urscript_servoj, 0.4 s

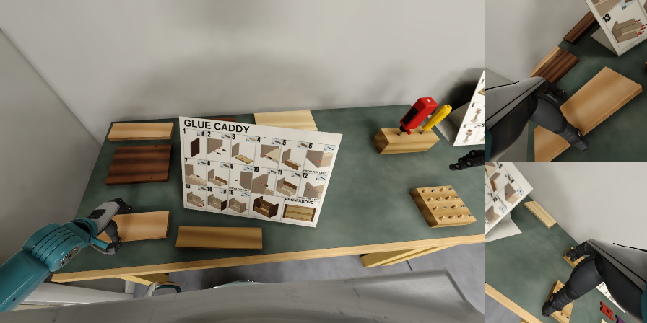R joints -30 39 61 127 68 -86 -9, 271 -506 1064, 0 0 -100, 100 0 0, 96, tips 15 -12 123, 21 106 124, 4 106 125. L joints -17 48 -15 116 14 -48 40, 343 329 834, -1 0 -100, -100 -1 1, 96, tips 15 9 124, 21 -102 126, 4 -102 126. Torso joints 409. Base. Head -5 55. Camera 110 -6 1454, 57 -5 -82, -9 -100 0
servoj([-0.5211, 0.6858, 1.0589, 2.2161, 1.1869, -1.5072, -0.1598]) # right
rq_move(0) # right
set_thumb([0.015, -0.012, 0.123]) # right
set_index([0.021, 0.106, 0.124]) # right
set_middle([0.004, 0.106, 0.125]) # right
servoj([-0.2929, 0.8419, -0.2600, 2.0222, 0.2397, -0.8450, 0.7032]) # left
rq_move(0) # left
set_thumb([0.015, 0.009, 0.124]) # left
set_index([0.021, -0.102, 0.126]) # left
set_middle([0.004, -0.102, 0.126]) # left
set_torso([0.409])
set_base([0.000, 0.000, 0.0000])
set_head([-0.0857, 0.9593])

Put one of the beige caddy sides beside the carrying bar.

servoj([-0.2795, 0.8202, -0.2772, 1.9675, 0.2279, -0.8049, 0.6893]) # left
rq_move(24) # left
set_thumb([0.015, 0.000, 0.126]) # left
set_index([0.021, -0.099, 0.127]) # left
set_middle([0.004, -0.100, 0.126]) # left
set_head([-0.0841, 0.9589])
